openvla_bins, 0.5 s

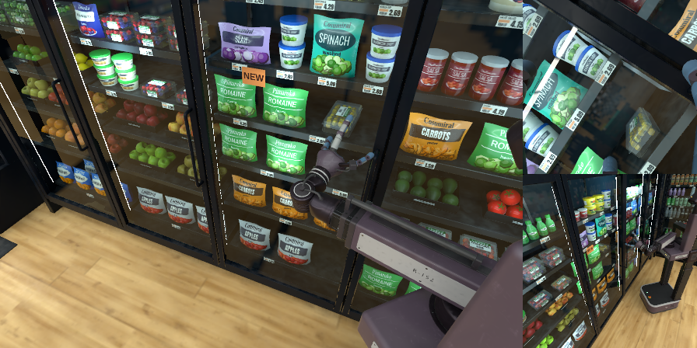R 267 -107 1023, 61 -69 38, 19 60 78, 142, tips 0 -82 146, 71 41 147, -71 41 147. Camera 999, -1 -77 -63

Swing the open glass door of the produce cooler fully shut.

done
